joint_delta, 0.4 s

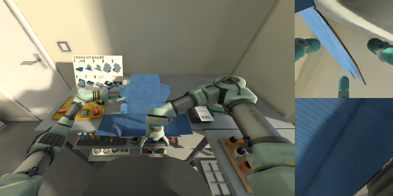R joints 90 18 -107 126 -137 94 82, 372 -34 875, 14 1 -99, -99 -2 -14, 142, tips 0 -80 147, 70 40 147, -69 40 147. L joints 44 33 -26 68 -95 72 63, 664 189 948, 45 -85 -29, 34 46 -82, 73, tips 0 45 147, 38 -22 147, -38 -22 147. Torso joints 368. Base. Head 0 42. Camera 110 2 1409, 74 0 -67, 0 -100 0

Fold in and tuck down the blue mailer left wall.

R455495468475452477509495t500498500i501501500m498501500 L493468490539476504510501t500500500i500500500m500500500 B500500500
